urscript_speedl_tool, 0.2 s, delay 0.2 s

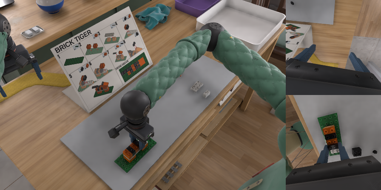R -31 765 470, 0 100 0, -74 0 67, 30. L -402 564 570, 0 100 0, -76 0 -64, 110. Camera 829, -1 74 67, 100 2 0

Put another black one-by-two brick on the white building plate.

speedl(in_tool([0.000, 0.002, 0.012, 0.00, 0.00, 0.00]), a=5) # right
rq_move(212) # right
speedl(in_tool([0.000, 0.000, 0.000, 0.00, 0.00, 0.00]), a=5) # left
rq_move(0) # left
